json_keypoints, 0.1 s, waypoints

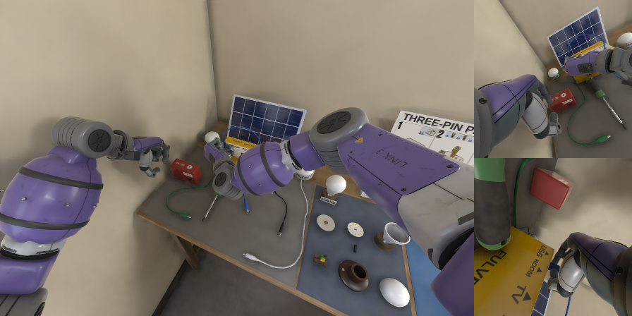R 641 -125 116, 77 -62 -15, 63 78 -1, 4, tips 15 33 107, 18 59 109, 6 45 63, -10 43 56. L 538 87 163, -4 -8 -100, -86 51 0, 11, tips 17 -29 107, 17 -65 108, 6 -43 74, -10 -40 66. Base. Camera 134 -22 575, 67 -19 -72, -28 -96 0
{"right": {"points": [548.2, -50.6, 133.2, 633.2, -134.3, 115.6, 648.0, -115.7, 115.4], "thumb": [15.0, 33.2, 106.6], "index": [18.0, 59.3, 108.8], "middle": [6.3, 44.6, 63.0], "ring": [-10.4, 43.0, 55.6]}, "left": {"points": [543.0, 96.3, 282.6, 524.8, 95.0, 163.0, 551.2, 79.3, 163.1], "thumb": [17.0, -28.6, 106.6], "index": [17.4, -65.4, 107.7], "middle": [6.3, -43.3, 74.1], "ring": [-9.9, -40.4, 66.4]}, "base": [0.0, 0.0, 0.000]}

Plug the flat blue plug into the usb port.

{"right": {"points": [547.1, -51.1, 130.9, 633.0, -133.5, 112.7, 645.6, -117.9, 112.4], "thumb": [21.7, 52.6, 95.1], "index": [23.2, 38.4, 94.6], "middle": [6.3, 44.7, 63.0], "ring": [-10.4, 43.0, 55.5]}, "left": {"points": [543.5, 96.2, 282.6, 525.1, 94.8, 163.0, 551.8, 79.2, 163.1], "thumb": [17.1, -27.8, 106.5], "index": [17.3, -64.9, 107.6], "middle": [6.2, -43.8, 74.6], "ring": [-9.9, -40.6, 66.2]}, "base": [-0.2, 0.4, 0.000]}
